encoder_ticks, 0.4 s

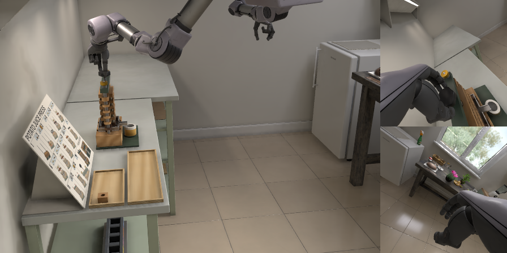R joints 44 13 47 -25 -109 112, 539 -491 330, 0 0 -100, -60 -80 0, 39, tips 14 20 124, 23 74 125, 5 73 126, -11 40 66, -27 38 59. L joints 19 29 86 41 -71 -21, 565 426 305, -1 0 -100, -94 33 1, 46, tips 16 -15 124, 23 -77 125, 5 -76 125, -12 -43 57, -28 -40 51. Torso joints 710. Base. Camera -1038 1212 757, 74 -56 -37, -61 -79 -2
2546,2190,2588,1767,813,3328,39,14,20,124,23,74,125,5,73,126,-11,40,66,-27,38,59,2264,2375,3028,2519,1236,1805,46,16,-15,124,23,-77,125,5,-76,125,-12,-43,57,-28,-40,51,710,0,0,2048

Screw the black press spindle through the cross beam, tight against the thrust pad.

2547,2190,2587,1766,814,3328,40,15,20,124,23,74,125,5,74,126,-11,40,66,-27,38,59,2254,2216,3044,1990,1201,2420,50,15,-14,124,23,-79,125,5,-79,125,-12,-41,64,-28,-38,58,710,0,0,2048
